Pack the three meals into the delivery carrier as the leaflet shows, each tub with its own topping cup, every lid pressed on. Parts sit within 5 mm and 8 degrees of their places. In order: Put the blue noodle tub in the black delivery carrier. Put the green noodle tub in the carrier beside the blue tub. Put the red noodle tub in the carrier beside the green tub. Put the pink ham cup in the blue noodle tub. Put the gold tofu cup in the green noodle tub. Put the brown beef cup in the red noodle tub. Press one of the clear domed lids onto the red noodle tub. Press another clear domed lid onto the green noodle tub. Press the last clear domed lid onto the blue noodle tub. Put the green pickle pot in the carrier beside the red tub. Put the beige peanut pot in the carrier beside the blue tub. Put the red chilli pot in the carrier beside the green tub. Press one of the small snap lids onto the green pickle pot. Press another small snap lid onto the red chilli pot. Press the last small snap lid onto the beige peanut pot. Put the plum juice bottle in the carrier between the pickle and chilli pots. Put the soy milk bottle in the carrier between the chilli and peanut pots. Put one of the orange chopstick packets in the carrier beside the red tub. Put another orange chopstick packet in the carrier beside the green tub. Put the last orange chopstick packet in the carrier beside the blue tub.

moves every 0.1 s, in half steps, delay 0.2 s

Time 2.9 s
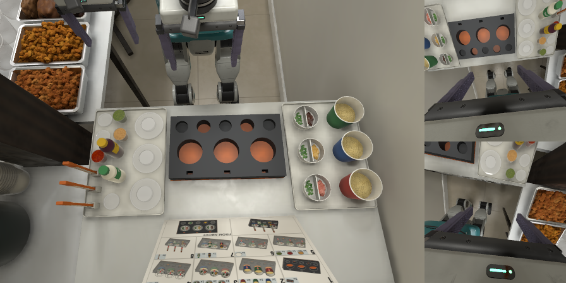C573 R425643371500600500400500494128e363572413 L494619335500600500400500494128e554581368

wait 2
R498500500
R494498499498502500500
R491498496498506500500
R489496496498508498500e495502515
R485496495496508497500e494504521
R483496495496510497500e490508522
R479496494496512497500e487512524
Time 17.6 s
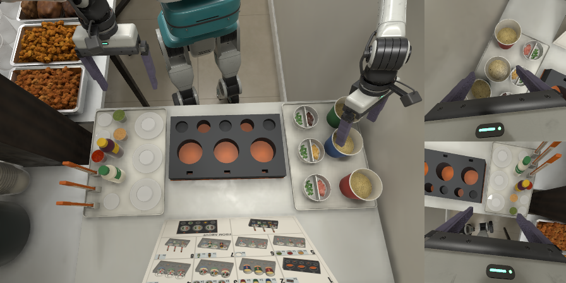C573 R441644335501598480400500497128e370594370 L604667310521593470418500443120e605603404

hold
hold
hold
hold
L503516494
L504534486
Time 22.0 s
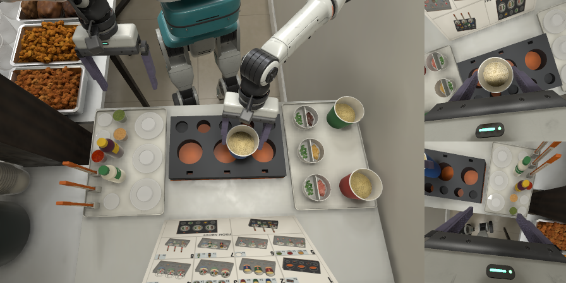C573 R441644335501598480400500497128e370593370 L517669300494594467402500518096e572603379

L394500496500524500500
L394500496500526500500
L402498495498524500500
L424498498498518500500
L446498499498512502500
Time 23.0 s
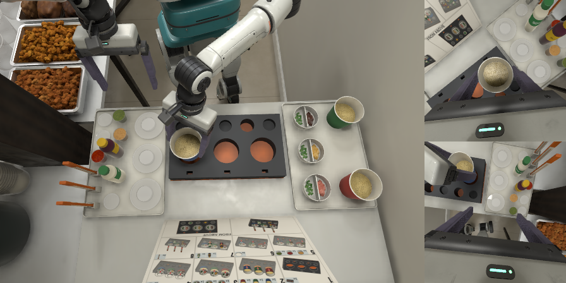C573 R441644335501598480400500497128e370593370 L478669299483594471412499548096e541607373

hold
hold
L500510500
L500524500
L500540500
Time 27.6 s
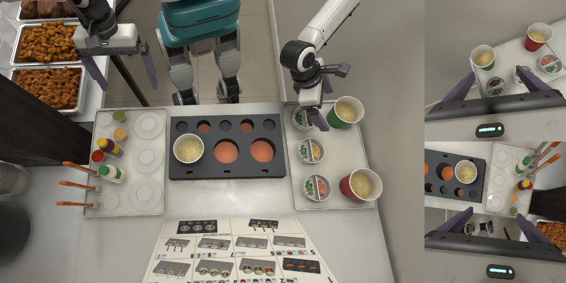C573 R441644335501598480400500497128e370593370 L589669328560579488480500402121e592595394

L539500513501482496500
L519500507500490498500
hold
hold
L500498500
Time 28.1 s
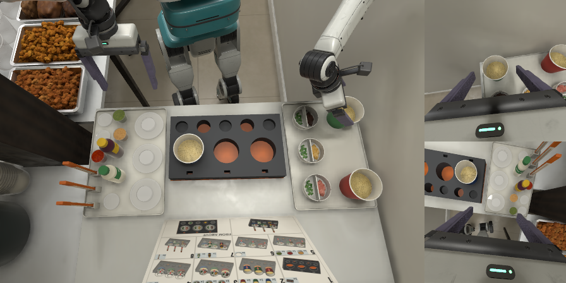C573 R441644335501598480400500497128e370593370 L602669333564577502502500400121e594596395

hold
L500500500
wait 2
L512514500
L524528501
L532536500
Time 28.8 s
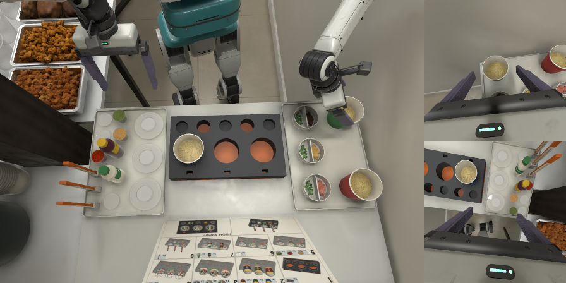C573 R441644335501598480400500497128e370593370 L602669333564577501502500400121e594596395

L532538500
L528534500
L526530501
L522526501
L518522500
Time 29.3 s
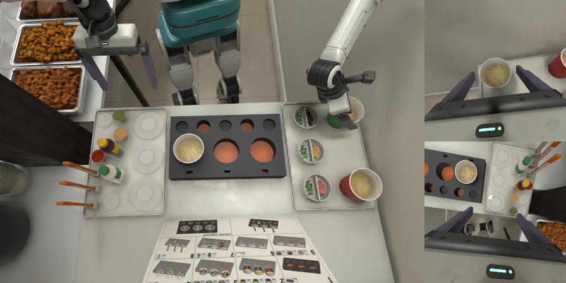C573 R441644335501598480400500497128e370593370 L610679333564577502502500400121e597601396

L510512499
L504504501
hold
L500500500500500500472
hold
hold
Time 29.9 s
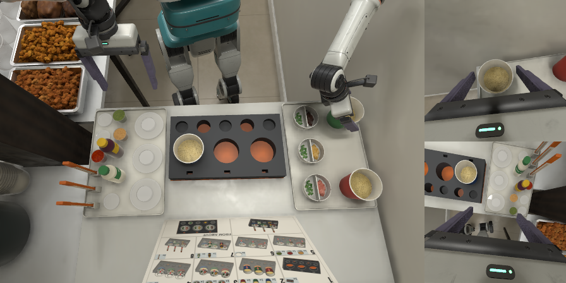C573 R441644335501598480400500497128e370593370 L614683333564577501502500400121e598603396

hold
hold
hold
L498476500
L494452499
L479430491500506500500
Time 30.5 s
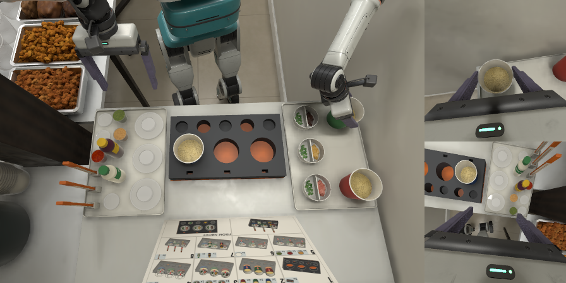C573 R441644335501598480400500497128e370593370 L614683333564577501502500400096e598604396

L456424484500514500500
L427448474500522498500e473464488
L407482468500526498500e463478475
L398498464500530500500
L396500462500530500500
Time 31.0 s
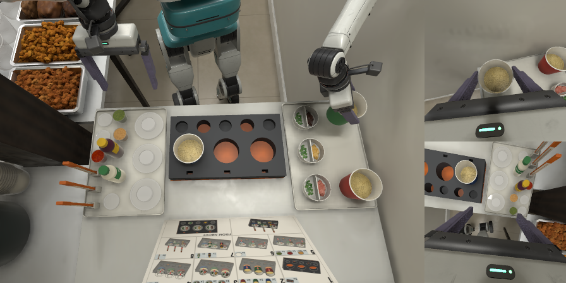C573 R441644335501598480400500497128e370593370 L604667329564577495492500400096e596595396

L398500464500530500500
L396502464500532500500
L396502464500532502500
L396500464500530502500
L396500464500530500500
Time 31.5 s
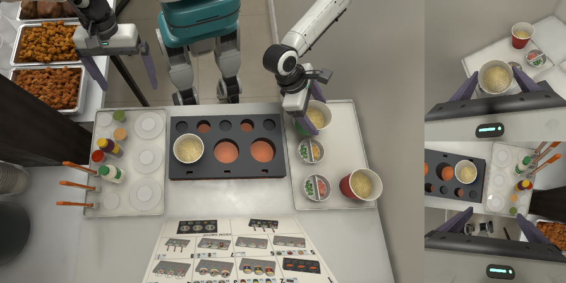C573 R441644335501598480400500497128e370593370 L576667320560576477464500407096e584594388

L396500466500532500500
L396500466498532500500
L396500466498530500500
L394500464500530500500
L394500464500532502500
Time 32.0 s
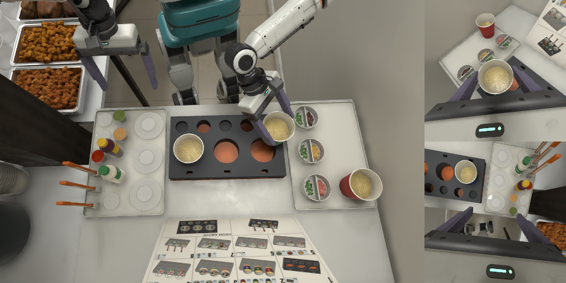C573 R441644335501598480400500497128e370593370 L547668310551577461439500421096e570595381

L396500466500532502500
L401500469500528500500
L421500475500522500500
L444500485498518502500
L473498492
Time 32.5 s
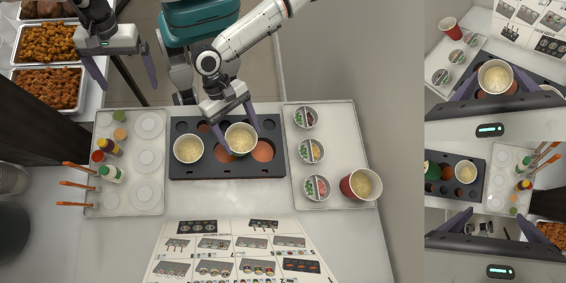C573 R441644335501598480400500497128e370593370 L519668301538577449419501441096e553598376

hold
hold
hold
hold
L500512498
L498526498
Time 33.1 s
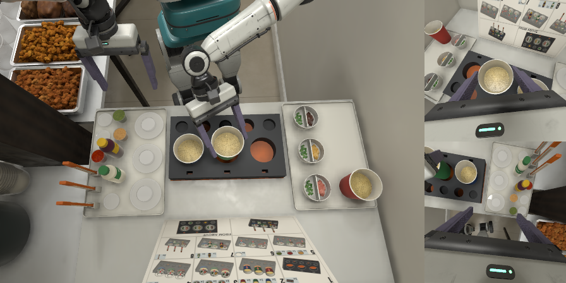C573 R441644335501598480400500497128e370593370 L511668298533577445415500448096e550598375

L498538500
L500546500
L500546500
L500538500500500500514
L500522500500500500510
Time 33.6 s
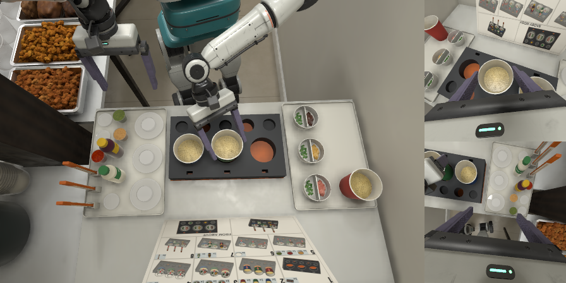C573 R441644335501598480400500497128e370593370 L511676298533577445415500448096e549603374

hold
L498502502
hold
hold
hold
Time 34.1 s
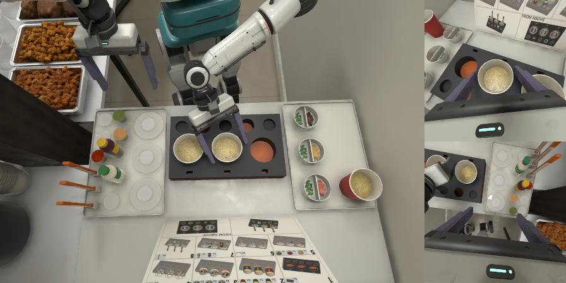C573 R441644335501598480400500497128e370593370 L511682298533577445415500448110e548606374

hold
L500474500
L506450499
L529438496500500498500
L558442489498500498500
L585464483496500497500
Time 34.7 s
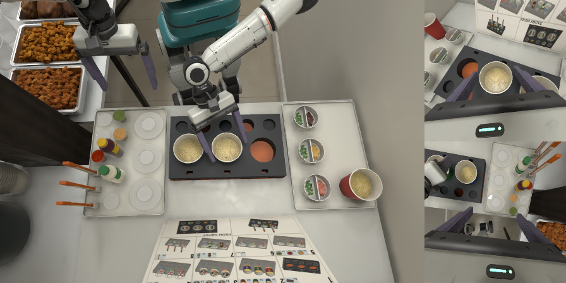C573 R441644335501598480400500497128e370593370 L511678298533577445415500448106e549603374

L601490481496500497514
L610502480494500497500
L610504480494500497500
L609504482496500497500
L609504482497500496500
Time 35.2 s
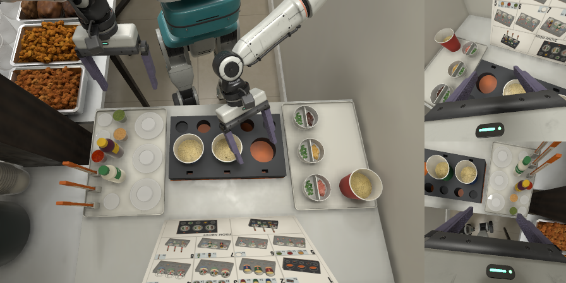C573 R441644335501598480400500497128e370593370 L531668294535574443415500448106e566597379

L610504480495500495500
L610504480494498497500
L609502482494498497500
L609502482494500497500e545504528
L610502480496500497500
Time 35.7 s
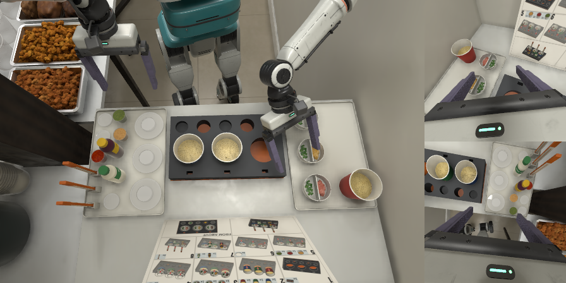C573 R441644335501598480400500497128e370593370 L564670288537570439415500448120e583599386

L610500480497500496500
L607504482495500495500
L603502481494500497500
L583502485496500497500
L558500491496500497500
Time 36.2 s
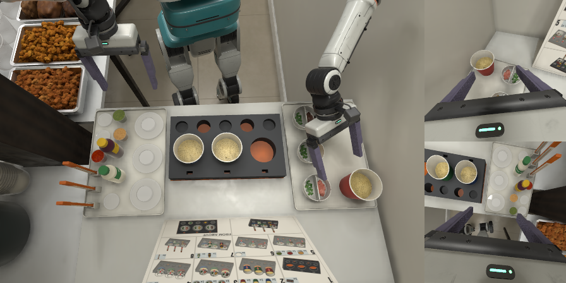C573 R441644335501598480400500497128e370593370 L594670283539566436415500448120e594602392

L529498496
hold
hold
hold
hold
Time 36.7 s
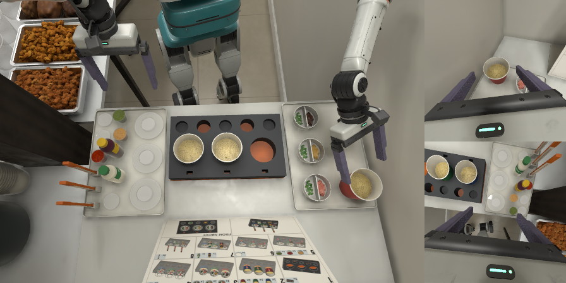C573 R441644335501598480400500497128e370593370 L608670281540564435414500448120e597605395

hold
hold
L506512489
L511524475
L516532468
L518532468
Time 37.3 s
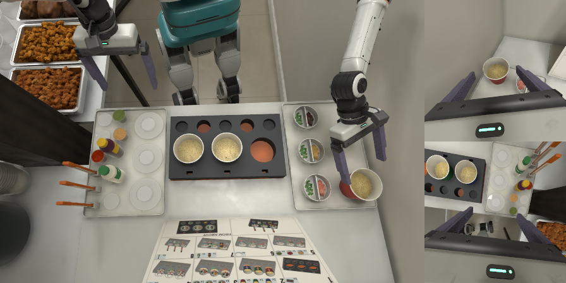C573 R441644335501598480400500497128e370593370 L608671280540564435415500448120e596605394

L516528472
L513524476
L513522477
L513518481
L508510489
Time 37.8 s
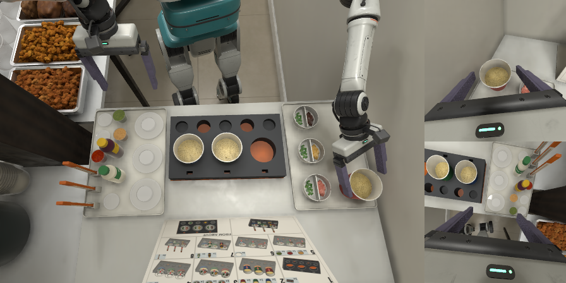C573 R441644335501598480400500497128e370593370 L612679272540564435415500448120e590614388

hold
hold
L500500500500500500473
hold
hold
hold
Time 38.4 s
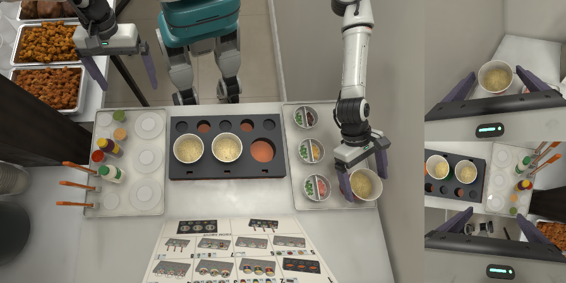C573 R441644335501598480400500497128e370593370 L614682269540564435415500448120e587617385

hold
hold
hold
hold
L500478500500500500497
L496454501
